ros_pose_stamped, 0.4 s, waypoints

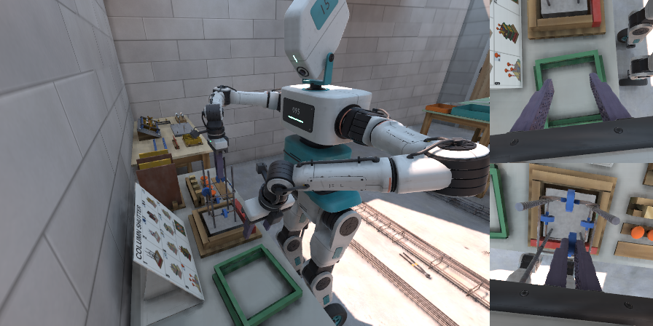R 444 -86 992, 0 0 -100, 3 -100 0, 11. L 423 242 960, 5 -42 -91, -99 -11 0, 60. Base. Camera 632 719 1439, -32 -84 -44, -93 37 -3
right_pose: {position: {x: 0.4437, y: -0.0858, z: 0.9919}, orientation: {x: 1.000, y: 0.014, z: -0.002, w: 0.002}}
right_gripper: {position: 0.0108}
left_pose: {position: {x: 0.4235, y: 0.2422, z: 0.9599}, orientation: {x: 0.729, y: -0.650, z: 0.162, w: 0.144}}
left_gripper: {position: 0.0603}
base: {forward: 0.0000, left: 0.0000, turn_left: 0.000}

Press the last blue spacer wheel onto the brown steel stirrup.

right_pose: {position: {x: 0.4019, y: -0.0747, z: 0.9884}, orientation: {x: 1.000, y: 0.014, z: -0.001, w: -0.001}}
right_gripper: {position: 0.0000}
left_pose: {position: {x: 0.4233, y: 0.2417, z: 0.9601}, orientation: {x: 0.729, y: -0.650, z: 0.162, w: 0.145}}
left_gripper: {position: 0.0597}
